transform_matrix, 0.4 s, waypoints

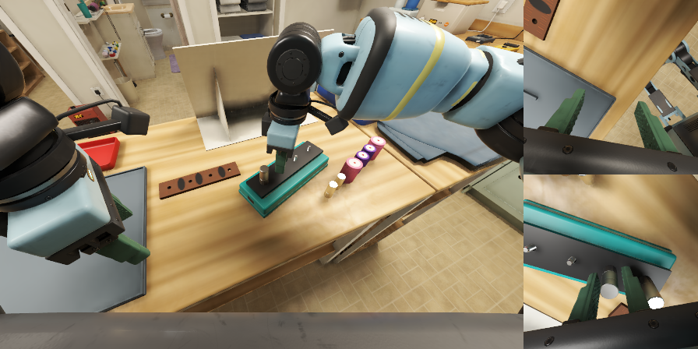R 493 -46 89, 1 0 -100, -96 29 0, 29. L 306 184 146, 0 0 -100, -75 -66 0, 66. Base. Head 0 51. Camera 216 0 383, 63 0 -77, 0 -100 0
right matrix: -0.286 -0.958 0.005 0.493 -0.958 0.286 0.001 -0.046 -0.003 -0.005 -1.000 0.089; gripper: 0.029
left matrix: 0.661 -0.750 0.001 0.306 -0.750 -0.661 0.000 0.184 0.000 0.000 -1.000 0.146; gripper: 0.066
base: 0.000 0.000 0.000
head: 0.000 0.885

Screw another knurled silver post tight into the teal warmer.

right matrix: 0.543 -0.839 0.001 0.493 -0.839 -0.543 0.003 -0.046 -0.002 -0.003 -1.000 0.088
left matrix: 0.661 -0.750 0.000 0.306 -0.750 -0.661 0.000 0.184 0.000 0.000 -1.000 0.145
